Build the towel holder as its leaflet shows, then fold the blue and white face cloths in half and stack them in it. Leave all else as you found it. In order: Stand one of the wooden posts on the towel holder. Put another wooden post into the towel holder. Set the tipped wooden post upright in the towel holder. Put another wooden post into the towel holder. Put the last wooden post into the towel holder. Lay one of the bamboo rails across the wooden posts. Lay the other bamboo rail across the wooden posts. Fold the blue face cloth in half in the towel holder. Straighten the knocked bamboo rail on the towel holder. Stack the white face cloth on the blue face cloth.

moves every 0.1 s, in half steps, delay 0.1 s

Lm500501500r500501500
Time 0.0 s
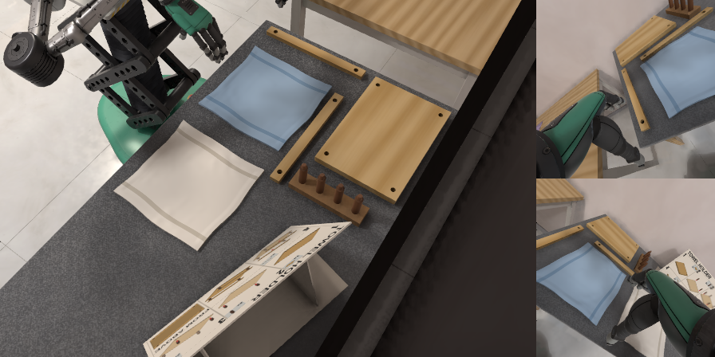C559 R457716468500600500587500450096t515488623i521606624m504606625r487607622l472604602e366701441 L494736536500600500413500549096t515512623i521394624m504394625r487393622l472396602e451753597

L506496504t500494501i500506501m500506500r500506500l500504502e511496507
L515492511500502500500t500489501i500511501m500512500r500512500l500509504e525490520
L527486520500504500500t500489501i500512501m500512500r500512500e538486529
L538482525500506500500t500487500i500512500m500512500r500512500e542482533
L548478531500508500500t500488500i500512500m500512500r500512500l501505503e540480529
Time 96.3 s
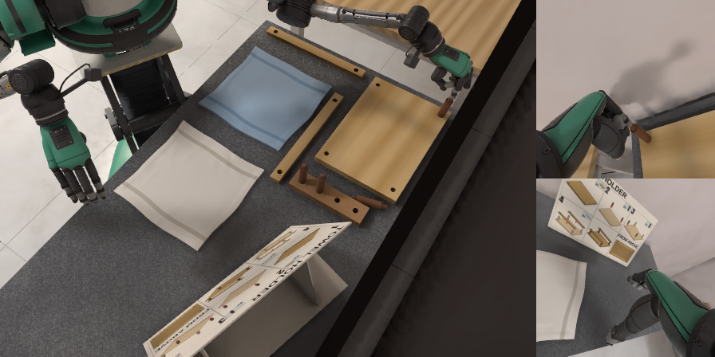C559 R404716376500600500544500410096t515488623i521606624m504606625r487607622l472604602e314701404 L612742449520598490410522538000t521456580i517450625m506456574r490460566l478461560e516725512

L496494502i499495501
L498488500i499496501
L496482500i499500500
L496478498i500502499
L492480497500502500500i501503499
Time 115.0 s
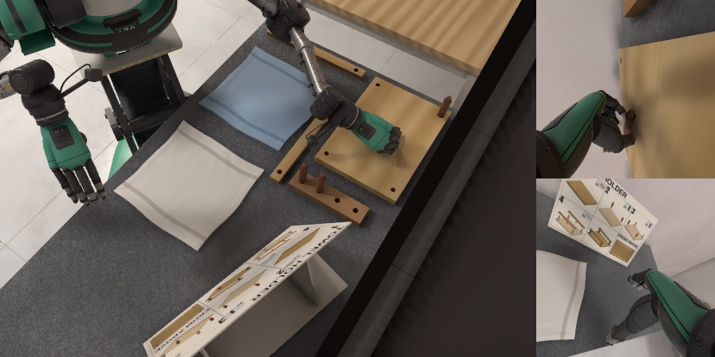C559 R404716376500600500544500410096t515488623i521606624m504606625r487607622l472604602e314701404 L573760426563564543443500582017t515475624i515430626m506456574r490460566l478461559e510733508

hold
Lt500495500i500505500
L502500500
L502502498t500495500i500505500
Lt500499500
L500500498t500495499i500506499m500500499r500500499l501500499
Lt501491497i501510497m500500497r500500497l501500497
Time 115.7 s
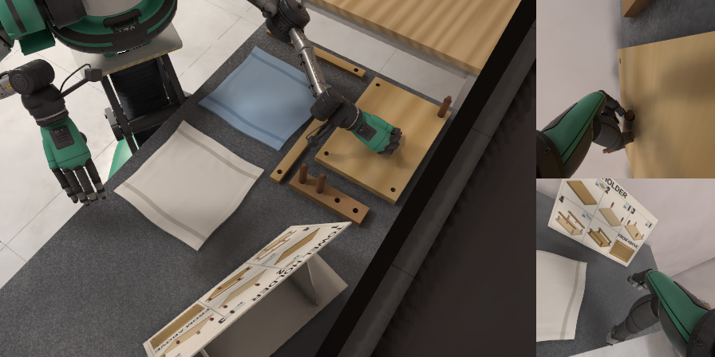C559 R404716376500600500544500410096t515488623i521606624m504606625r487607622l472604602e314701404 L573760426563565543443500582009t515471624i515436626m506456574r490460566l478461559e510733508

Lt501489497i502511497
Li501509498m500500497r500500497
Li501508498m500500497r500500497l500500498
Lm500500497l501500498
Li501509497m500500497r500500497l501499498
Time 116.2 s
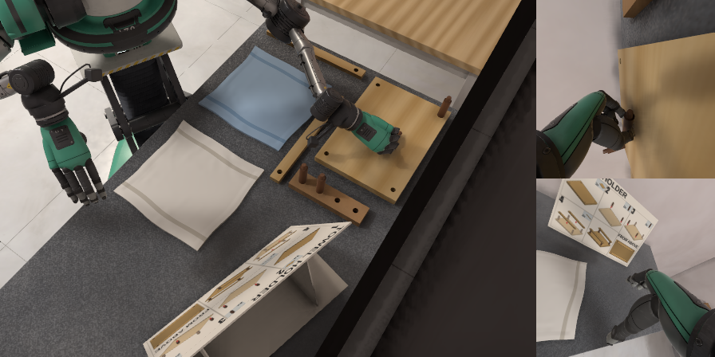C559 R404716376500600500544500410096t515488623i521606624m504606625r487607622l472604602e314701404 L573760426563565543443500582006t515468624i515438625m507456570r490460562l479461556e510733507

Lm500500497r500500497l500499498
hold
Lm500500497r500499497l500500498
Lt501490497i502509497m500500497l500499498
L500496500
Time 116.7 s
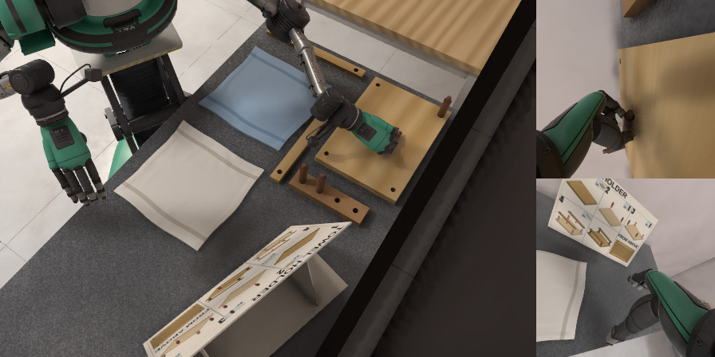C559 R404716376500600500544500410096t515488623i521606624m504606625r487607622l472604602e314701404 L573760426563565543443500582006t515468624i515439625m507456565r490459557l479459552e510733507

L500494500m500499498r500499499
L500488500
L498484500
L498480500i501510497m500500499r499499499l500499499
L500480502
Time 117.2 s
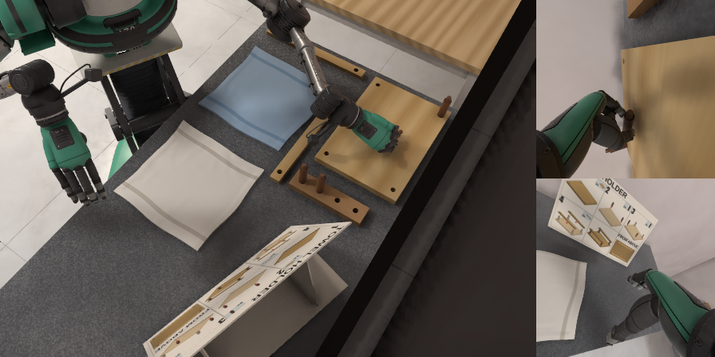C559 R404716376500600500544500410096t515488623i521606624m504606625r487607622l472604602e314701404 L573757426563565543443500582006t515468624i516439625m507455563r490458556l478458551e510732507

L500478502
L500478500
L500482500
L500486500
L500492500
